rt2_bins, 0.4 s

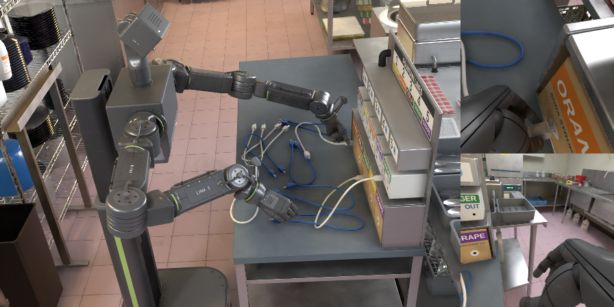R 468 -334 212, 37 44 -82, 77 -64 0, 18, tips 12 18 105, 13 60 105, 6 37 62, -8 34 55, -18 33 50. L 731 238 51, 56 -53 -64, 1 -77 64, 2, tips 4 -31 102, 13 -53 106, 6 -38 53, -9 -36 47, -18 -36 43. Base. Camera 411 -1484 1178, -6 83 -55, 100 2 -9

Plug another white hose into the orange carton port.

0 128 128 128 128 128 128 200 128 128 128 128 128 128 128 128 128 128 128 128 128 128 128 123 130 127 128 128 128 255 128 129 128 128 129 127 128 128 128 128 127 128 128 128 128 128 128 128
